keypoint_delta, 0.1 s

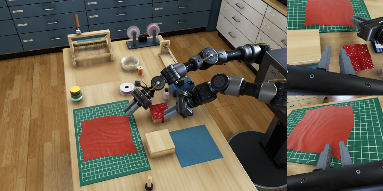R -82 951 904, -73 50 -46, -52 3 85, 20. L 107 876 817, -74 67 4, 5 0 100, 20. Camera 1816, 0 68 73, 100 0 0

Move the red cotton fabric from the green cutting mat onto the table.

R500508500 L500500500
